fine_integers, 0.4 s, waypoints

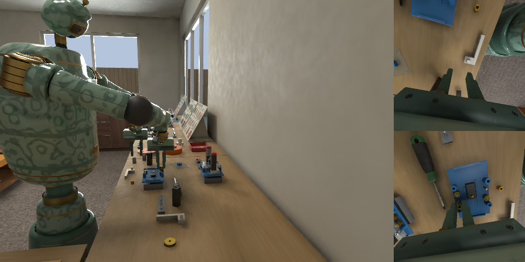R 407 47 861, 0 0 -100, -100 -6 0, 13. L 282 198 874, 0 0 -100, -100 -5 0, 32. Base. Camera 454 -958 1216, 11 97 -20, 99 -11 1
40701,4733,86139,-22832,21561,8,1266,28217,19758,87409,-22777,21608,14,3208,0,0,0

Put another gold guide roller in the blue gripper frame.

40728,4841,85912,-22787,21539,66,0,28281,19705,87462,-22910,21491,-34,3208,17,-19,-3
